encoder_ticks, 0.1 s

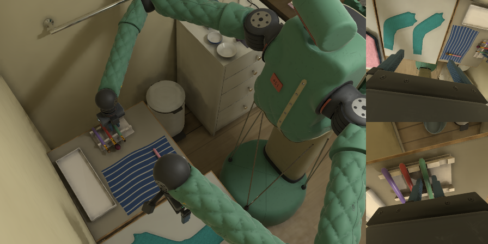R joints 74 66 -91 108 -102 78 -49, 704 -413 831, 0 0 -100, -100 -5 0, 25. L joints 89 39 -63 104 95 -115 66, 738 155 1235, 0 0 -100, 0 -100 0, 110. Torso joints 677. Base. Camera 908 455 2224, -29 -44 -85, -84 55 0
2894,2796,1017,3279,893,2933,1487,25,3055,2488,1331,3235,3131,735,2805,110,677,0,0,2048

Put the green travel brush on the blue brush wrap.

2894,2796,1018,3279,894,2932,1486,22,3055,2488,1331,3235,3131,735,2805,110,677,0,0,2048
